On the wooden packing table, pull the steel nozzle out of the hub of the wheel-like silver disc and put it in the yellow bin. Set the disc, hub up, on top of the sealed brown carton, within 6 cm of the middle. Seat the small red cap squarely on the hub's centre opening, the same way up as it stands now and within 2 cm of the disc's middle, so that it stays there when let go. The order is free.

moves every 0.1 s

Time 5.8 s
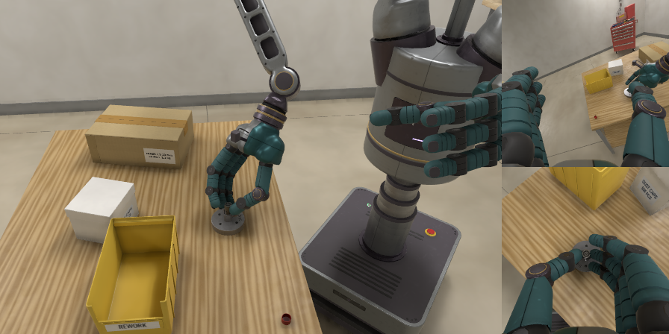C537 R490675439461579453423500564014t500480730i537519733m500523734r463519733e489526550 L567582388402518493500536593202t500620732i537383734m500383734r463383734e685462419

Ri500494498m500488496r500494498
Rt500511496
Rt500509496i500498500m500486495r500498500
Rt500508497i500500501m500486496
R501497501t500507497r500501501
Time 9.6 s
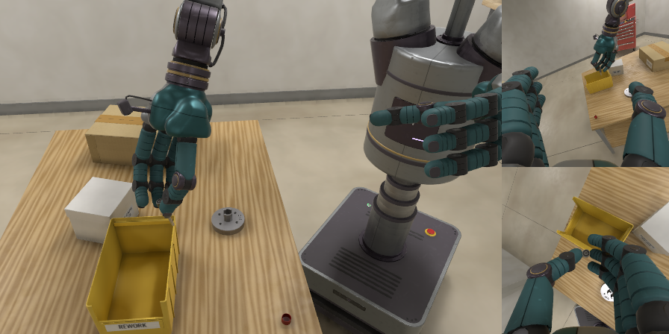C537 R456633394480588458445525579015t500479732i537518734m500522736r463518734e499507529 L567582388402518493499536593202t500620732i537383734m500383734r463383734e685462419

R471510460497505495500t500503499m500495498
R478520468497505496500
R484526479497505497500t500504499m500494498
R491527488497505499500
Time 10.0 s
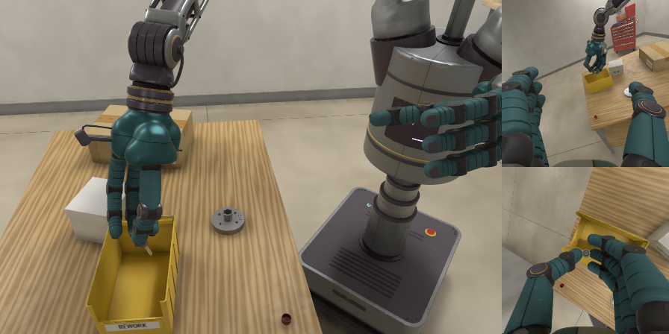C537 R446641381487590458453531582015t500479732i537517734m500522735r463518734e497527517 L567582388402518493500536593202t500620732i537383734m500383734r463383734e685462419

R496520494497504500500t500504499
R500510499t500503499i500501500m500495498
hold
hold
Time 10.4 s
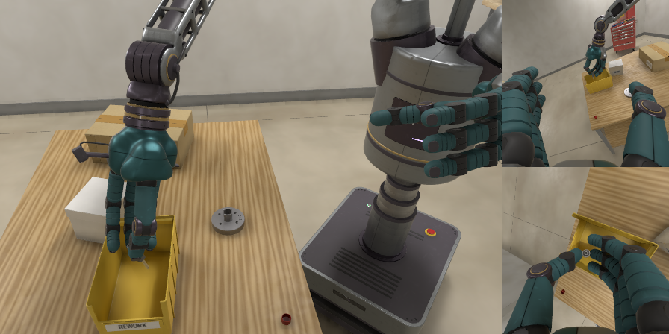C537 R444647379486589457456533583015t500479732i537517734m500522735r463518734e496531515 L567582388402518493500536593202t500620732i537383734m500383734r463383734e685462419

R501498501
R501502500
R500511499
R499521498
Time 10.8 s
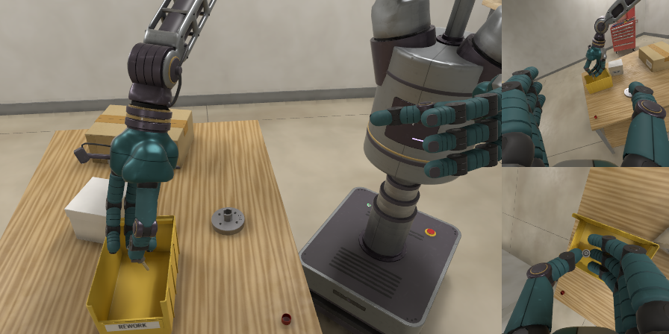C537 R444648379486589457455533583015t500479732i537518734m500522735r463518734e496533514 L567582388402518493500536593202t500620732i537383734m500383734r463383734e685462419

R499530496500499500500
R499533496
R499533497
R499529498
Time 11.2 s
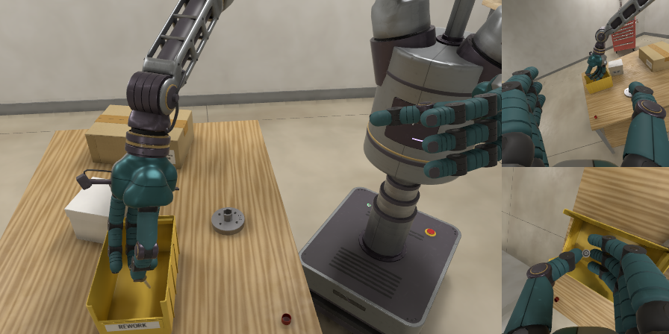C537 R444661377487589457455533583015t500479732i537518734m500522735r463518734e497543510 L567582388402518493500536593202t500620732i537383734m500383734r463383734e685462419

R500525498
R500521498
R501519499
R500515499
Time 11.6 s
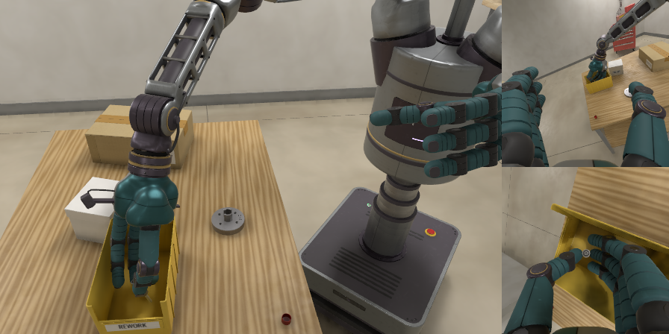C537 R443673375487589457455533583015t500479732i537518734m500522735r463518734e498551508 L567582388402518493500536593202t500620732i537383734m500383734r463383734e685462419

R501511500
R500506500
hold
R501500501
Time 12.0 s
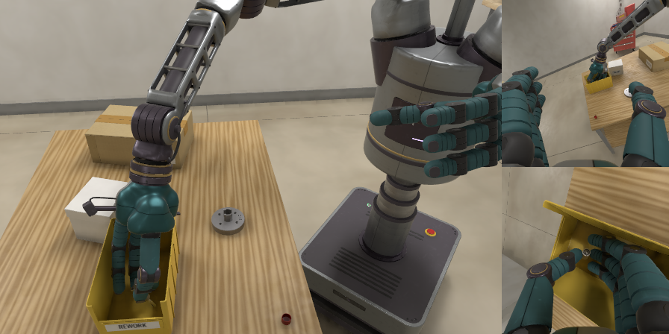C537 R443677375486589456455533583015t500479732i537518734m500522735r463518734e498554507 L567582388402518493500536593202t500620732i537383734m500383734r463383734e685462419

hold
hold
Rt500502499m500497499
R501497500t500501500m500499500
